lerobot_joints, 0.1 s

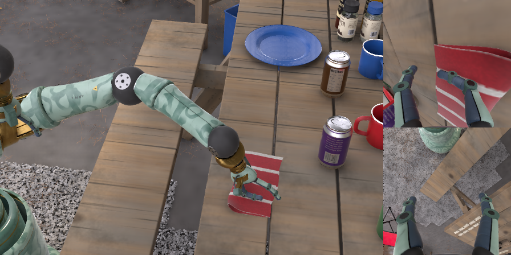R joints 165 -1 -100 59 146 -110 -25, 352 63 565, 0 0 -100, 0 100 0, 83, tips 0 -50 96, 0 49 97. L joints -34 130 23 56 115 -51 31, 558 496 316, 40 30 -87, -69 -52 -50, 29, tips 0 -7 88, 0 -47 97. Torso joints 94. Camera 1178 -152 1279, -61 46 -65, 59 80 1
{"right_j1.pos": 164.6, "right_j2.pos": -0.5, "right_j3.pos": -100.2, "right_j4.pos": 59.4, "right_j5.pos": 146.1, "right_j6.pos": -110.1, "right_j7.pos": -25.0, "right_grip.pos": 100, "right_thumb_x.pos": 0.0, "right_thumb_y.pos": -49.5, "right_thumb_z.pos": 96.5, "right_index_x.pos": 0.0, "right_index_y.pos": 49.0, "right_index_z.pos": 96.9, "left_j1.pos": -33.9, "left_j2.pos": 130.3, "left_j3.pos": 22.7, "left_j4.pos": 56.0, "left_j5.pos": 115.2, "left_j6.pos": -51.2, "left_j7.pos": 30.7, "left_grip.pos": 34, "left_thumb_x.pos": 0.0, "left_thumb_y.pos": -7.2, "left_thumb_z.pos": 87.9, "left_index_x.pos": 0.0, "left_index_y.pos": -46.8, "left_index_z.pos": 96.8, "t1.pos": 94.1}

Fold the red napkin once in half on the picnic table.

{"right_j1.pos": 164.6, "right_j2.pos": -0.5, "right_j3.pos": -100.1, "right_j4.pos": 59.4, "right_j5.pos": 146.1, "right_j6.pos": -110.1, "right_j7.pos": -24.9, "right_grip.pos": 100, "right_thumb_x.pos": 0.0, "right_thumb_y.pos": -49.5, "right_thumb_z.pos": 96.5, "right_index_x.pos": 0.0, "right_index_y.pos": 49.0, "right_index_z.pos": 96.9, "left_j1.pos": -31.3, "left_j2.pos": 130.3, "left_j3.pos": 21.5, "left_j4.pos": 58.8, "left_j5.pos": 113.7, "left_j6.pos": -51.0, "left_j7.pos": 32.8, "left_grip.pos": 35, "left_thumb_x.pos": 0.0, "left_thumb_y.pos": -7.3, "left_thumb_z.pos": 88.1, "left_index_x.pos": 0.0, "left_index_y.pos": -47.1, "left_index_z.pos": 96.7, "t1.pos": 94.1}
